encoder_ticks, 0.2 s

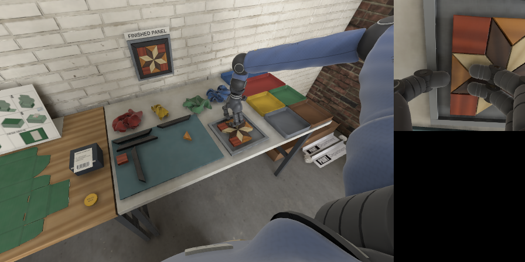R joints 100 54 -121 99 -66 2 -55, 742 -445 827, 0 0 -100, -99 -15 0, 27, tips 0 -25 158, 15 24 160, -15 24 160. Torso joints 716. Camera 132 -33 1529, 63 -21 -75, -31 -95 0
3183,2666,667,3172,1297,2066,1418,27,0,-25,158,15,24,160,-15,24,160,716

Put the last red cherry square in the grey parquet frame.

3197,2671,674,3182,1280,2073,1422,27,0,-25,158,15,24,160,-15,24,160,716
